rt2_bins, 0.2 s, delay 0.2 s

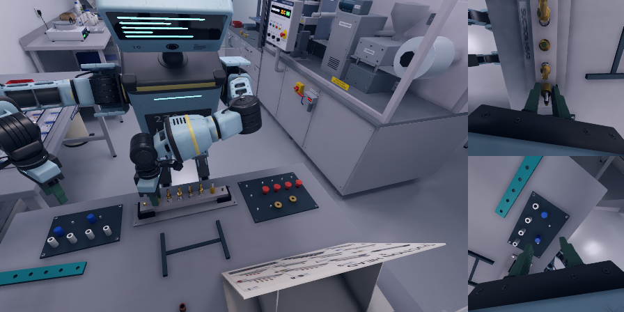R 410 -382 152, 1 0 -100, -71 -70 -1, 52. L 418 -126 64, 0 0 -100, 97 -26 0, 22. Base. Camera 947 -57 657, -73 27 -63, 30 95 6

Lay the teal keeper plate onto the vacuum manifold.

0 128 128 128 128 128 128 133 128 128 128 128 128 128 158 128 128 128
